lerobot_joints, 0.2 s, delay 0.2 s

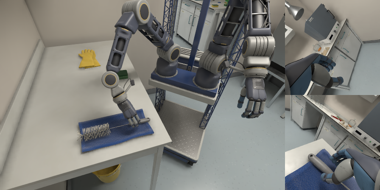R joints 27 39 22 100 38 46 -86, 693 -105 51, -23 17 -96, 59 81 0, 44, tips 13 12 104, 18 68 105, 4 68 105, -11 68 102. L joints -25 -6 -45 127 -14 15 11, 600 281 220, 10 3 -99, -93 -34 -11, 35, tips 13 -15 104, 18 -63 105, 3 -63 106, -10 -64 102. Torso joints 535. Camera 1091 129 616, -67 -33 -67, -46 89 1
{"right_j1.pos": 26.8, "right_j2.pos": 39.3, "right_j3.pos": 21.7, "right_j4.pos": 100.1, "right_j5.pos": 38.4, "right_j6.pos": 45.6, "right_j7.pos": -86.4, "right_grip.pos": 54, "right_thumb_x.pos": 12.5, "right_thumb_y.pos": 11.5, "right_thumb_z.pos": 104.3, "right_index_x.pos": 18.1, "right_index_y.pos": 67.6, "right_index_z.pos": 105.2, "right_middle_x.pos": 3.8, "right_middle_y.pos": 68.0, "right_middle_z.pos": 105.2, "right_ring_x.pos": -10.7, "right_ring_y.pos": 67.9, "right_ring_z.pos": 102.4, "left_j1.pos": -25.5, "left_j2.pos": -6.2, "left_j3.pos": -45.0, "left_j4.pos": 126.9, "left_j5.pos": -14.1, "left_j6.pos": 14.7, "left_j7.pos": 11.2, "left_grip.pos": 44, "left_thumb_x.pos": 12.8, "left_thumb_y.pos": -15.4, "left_thumb_z.pos": 104.4, "left_index_x.pos": 17.6, "left_index_y.pos": -63.2, "left_index_z.pos": 105.1, "left_middle_x.pos": 3.0, "left_middle_y.pos": -63.4, "left_middle_z.pos": 105.6, "left_ring_x.pos": -10.5, "left_ring_y.pos": -63.7, "left_ring_z.pos": 101.8, "t1.pos": 535.4}

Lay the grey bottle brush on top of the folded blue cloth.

{"right_j1.pos": 28.0, "right_j2.pos": 30.4, "right_j3.pos": 22.0, "right_j4.pos": 101.4, "right_j5.pos": 37.8, "right_j6.pos": 52.1, "right_j7.pos": -81.8, "right_grip.pos": 55, "right_thumb_x.pos": 12.6, "right_thumb_y.pos": 11.5, "right_thumb_z.pos": 104.2, "right_index_x.pos": 18.1, "right_index_y.pos": 67.9, "right_index_z.pos": 105.2, "right_middle_x.pos": 3.9, "right_middle_y.pos": 68.1, "right_middle_z.pos": 105.2, "right_ring_x.pos": -10.7, "right_ring_y.pos": 68.1, "right_ring_z.pos": 102.4, "left_j1.pos": -25.5, "left_j2.pos": -6.2, "left_j3.pos": -45.0, "left_j4.pos": 126.9, "left_j5.pos": -14.1, "left_j6.pos": 14.7, "left_j7.pos": 11.2, "left_grip.pos": 44, "left_thumb_x.pos": 12.7, "left_thumb_y.pos": -15.3, "left_thumb_z.pos": 103.6, "left_index_x.pos": 17.3, "left_index_y.pos": -64.0, "left_index_z.pos": 105.3, "left_middle_x.pos": 3.1, "left_middle_y.pos": -63.8, "left_middle_z.pos": 105.5, "left_ring_x.pos": -10.4, "left_ring_y.pos": -63.1, "left_ring_z.pos": 102.2, "t1.pos": 535.4}
